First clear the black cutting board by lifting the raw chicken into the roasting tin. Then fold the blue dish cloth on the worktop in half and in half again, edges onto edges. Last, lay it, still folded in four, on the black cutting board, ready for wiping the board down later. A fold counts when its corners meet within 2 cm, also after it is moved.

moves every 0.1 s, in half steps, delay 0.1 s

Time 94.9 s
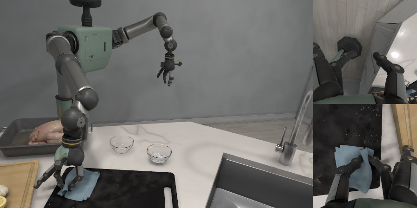C522 R434639398492598480400491499001t500490647i523590639m500508649r477585642e409556483 L523598594500600500538500407040t500530645i523397629m500472647r477398629e504507664

Ri500498501e504500501
Ri500498501
R498496508i500498501
hold
Ri500497501
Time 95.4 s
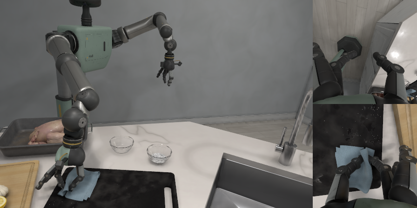C522 R435639399492598480400491499001t500490647i523585642m500508649r477584643e409556483 L523598594500600500538500407040t500530645i523397629m500472647r477398629e504506664

hold
Ri500497501
Rt500510495i500501500m500485492r500506496
Rt500496498i500509495m500501497
Rt500480499i500514492m500519499r500513491
Rt500475499i500514491m500525499r500518486
Rt500476499i500511492m500525499
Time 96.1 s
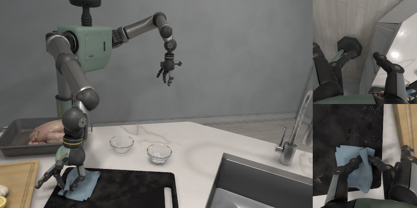C522 R435639399492598480400491499025t500478646i523594637m500520647r477593637e409555483 L523598594500600500538500407040t500530645i523397629m500472647r477398629e504506664

Rt500486499i500507494m500514499r500509492
Rr500506494
Rt500498500i500504496r500503498
hold
Ri500503498r500504496
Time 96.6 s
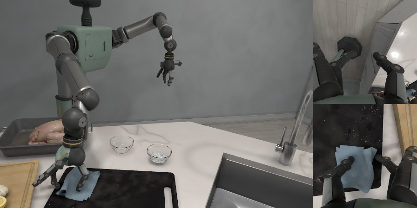C522 R435639399492598480400491499052t500464645i523598633m500534646r477600631e409555483 L523598594500600500538500407040t500530645i523397629m500472647r477398629e504506664

R497494506
R497490506i500504496r500502498
R497488507500496500500
R496486509500490500500
R494486509502484498500
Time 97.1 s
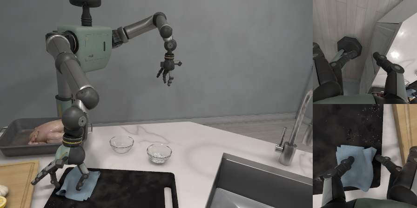C522 R435637399492598479400491496052t500464645i523602630m500534646r477603629e408553483 L523598594500600500538500407040t500530645i523397629m500472647r477398629e504506664

R496488511503480496500
R495490513503474496500
R495490513503470494500
R496492511503468494500
R496494511503468494500
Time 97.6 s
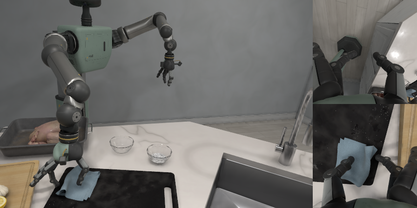C522 R434636400500598481404495474052t500464645i523602629m500534646r477603629e399546478 L523598594500600500538500407040t500530645i523397629m500472647r477398629e504506664

R498496512503470496500
R496496511503470496500
R496496509503474496500
R497498507503482496500
R497498506502488498500
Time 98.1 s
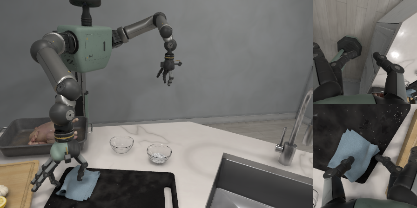C522 R434635402508599485414499448052t500464645i523602629m500534646r477603629e389542475 L523598594500600500538500407040t500530645i523397629m500472647r477398629e504506664

hold
hold
hold
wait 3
R499496504
hold
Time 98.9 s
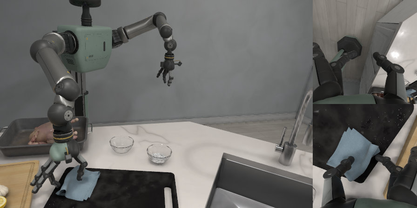C522 R434635402509599486416500446052t500464645i523602629m500534646r477603629e390542475 L523598594500600500538500407040t500530645i523397629m500472647r477398629e504506664

hold
R497496504
hold
hold
R498502502498496500500
R498508500498494502500
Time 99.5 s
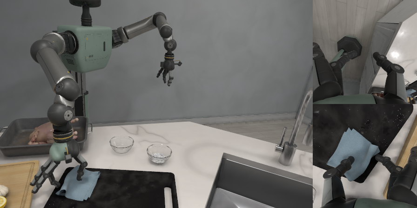C522 R434636401509599485416499445052t500464645i523602629m500534646r477603629e390543475 L523598594500600500538500407040t500530645i523397629m500472647r477398629e504506664

R498512500497494504500
R500510500498494502500
R500508500
R499508504500498500500
R497510506
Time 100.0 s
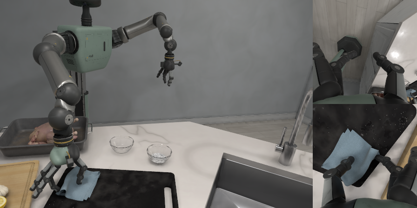C522 R434639400508599485419498442052t500464645i523602629m500534646r477603629e392545476 L523598594500600500538500407040t500530645i523397629m500472647r477398629e504506664

R497508504
R498504502
R499502504
R499502506
hold
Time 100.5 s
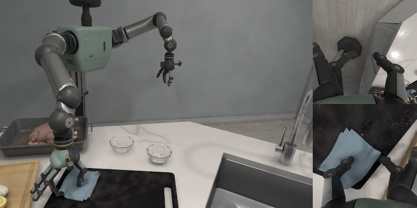C522 R435641400508598485419498442052t500465645i523602629m500534646r477603629e393547476 L523598594500600500538500407040t500530645i523397629m500472647r477398629e504506664

R497502504
hold
hold
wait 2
R497500504500500500500
R497502504502500498500t500499500
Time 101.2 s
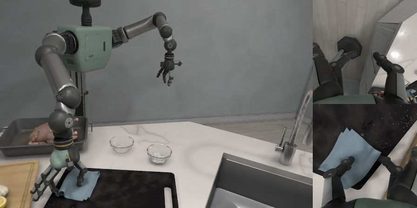C522 R434641400509599485419499442052t500465645i523602629m500534646r477603629e393547476 L523598594500600500538500407040t500530645i523397629m500472647r477398629e504506664

R497502504502500498500
hold
hold
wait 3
R499502504500500498500
R497502504503498496500m500500501
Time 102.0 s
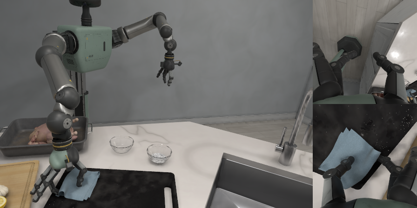C522 R434641400511599487419501442052t500464645i523602629m500534646r477603629e393548476 L523598594500600500538500407040t500530645i523397629m500472647r477398629e504506664

R497502504503498496500
hold
R499502506
hold
hold
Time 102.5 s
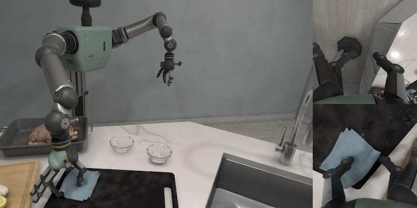C522 R434641400512599488419502441052t500464645i523602629m500534646r477603629e393548476 L523598595500600500538500407040t500530645i523397629m500472647r477398629e504506664

hold
Rt500490500
hold
hold
hold
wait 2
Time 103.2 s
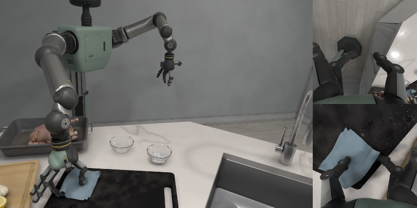C522 R434641400512599488419502441062t500455645i523602629m500534646r477603629e393548476 L523598595500600500538500407040t500530645i523397629m500472647r477398629e504506664

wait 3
Rt500491500
hold
hold
Rt500494500
Rt500495500
Rt500495500
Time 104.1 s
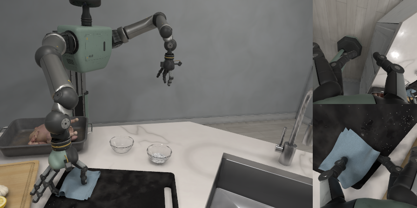C522 R434641400512599488419502441071t500446645i523602629m500534646r477603629e393548476 L523598595500600500538500407040t500530645i523397629m500472647r477398629e504506664

Rt500495500
Rt500496500
Rt500496500
Rt500496500
Rt500496500
Rt500496500
Rt500496500
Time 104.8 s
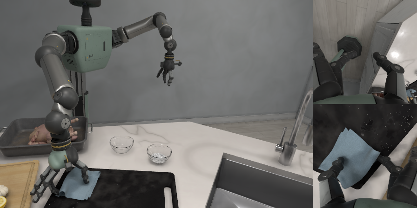C522 R434641400512599488419502441079t500437645i523602629m500534646r477603629e393548476 L523598595500600500538500407040t500530645i523397629m500472647r477398629e504506664

R499504506498500502500
R501504506497502506500
hold
R499502506500500500500
hold
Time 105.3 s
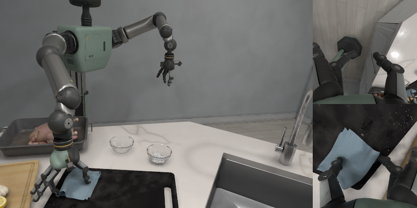C522 R435641400509599486419499442082t500434645i523602629m500534647r477603629e394548476 L523598594500600500538500407040t500530645i523397629m500472647r477398629e504506664

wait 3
Rt500500501
hold
hold
Rt500498500
Rt500497500
hold
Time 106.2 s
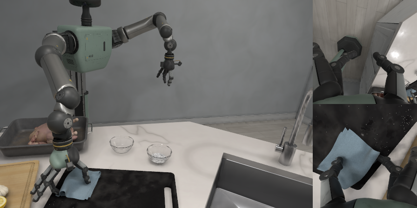C522 R434641400510599486419500441083t500433646i523602629m500534647r477603629e393548476 L523598594500600500538500407040t500530645i523397629m500472647r477398629e504506664

Rt500497500
Rt500496499
Rt500496499
Rt500496499
hold
Rt500497499
Rt500497499
Rt500501501
Rt500503502
hold
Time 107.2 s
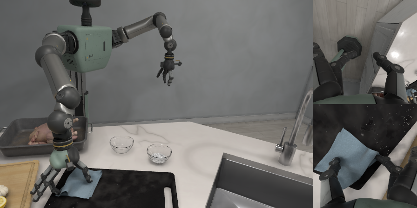C522 R435641400510599486419499441089t500428646i523602629m500534647r477603629e393548476 L523598595500600500538500407040t500530645i523397629m500472647r477398629e504506664

Rt500501501
Rt500500501
R497504504t500499500
Rt500498500
Rt500497499
Rt500497499
Rt500496499
hold
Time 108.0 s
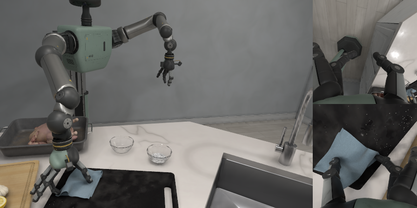C522 R434641400510599486419500441091t500425645i523602629m500534647r477603629e393548476 L523598594500600500538500407040t500530645i523397629m500472647r477398629e504506664

Rt500496498
hold
R499502506
R499492506
R499478504
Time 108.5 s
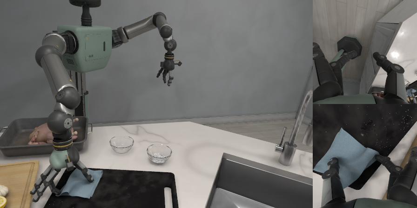C522 R435641400509599486419499441095t500422644i523602629m500534647r477603629e393547476 L523598594500600500538500407040t500530645i523397629m500472647r477398629e504506664

R499464504
R499460506
R500456508500504500500
R500468508500506500500
hold
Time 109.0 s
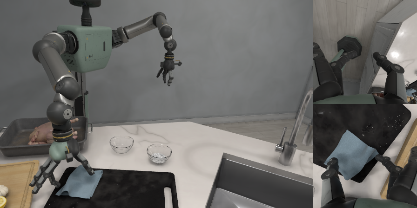C522 R435632400509599486418499443096t500421644i523602629m500534647r477603629e392542476 L523598594500600500538500407040t500530645i523397629m500472647r477398629e504506664

hold
hold
R503480507500506500500
R506460511500510500500
R511444516498516500500
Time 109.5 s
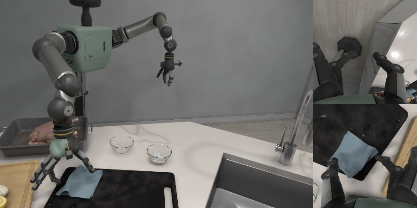C522 R436628401509599486415500447096t500421644i523602629m500534647r477603629e392539476 L523598594500600500538500407040t500530645i523397629m500472647r477398629e504506664

R513436519498520500500
R515432519500520500500
R513436517500520500500
R510448514500516500500
R506464511500512500500
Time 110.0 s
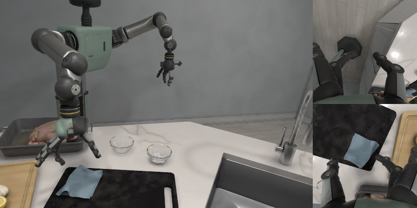C522 R440612404506598484407500462096t500421644i523602629m500534647r477603629e392531477 L523598594500600500538500407040t500530645i523397629m500472647r477398629e504506664

R502480509
hold
hold
hold
hold
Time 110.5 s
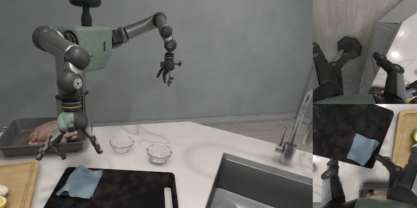C522 R440610405506598483406500465096t500421644i523602629m500534647r477603629e392530477 L523598594500600500538500407040t500530645i523397629m500472647r477398629e504506664

hold
hold
hold
hold
hold
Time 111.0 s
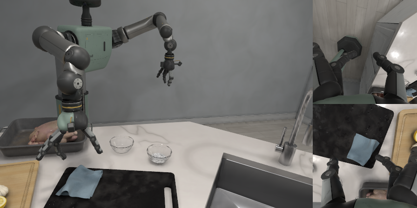C522 R440610405506598483406500465096t500421644i523602629m500534647r477603629e392530477 L523598594500600500538500407040t500530645i523397629m500472647r477398629e504506664

done
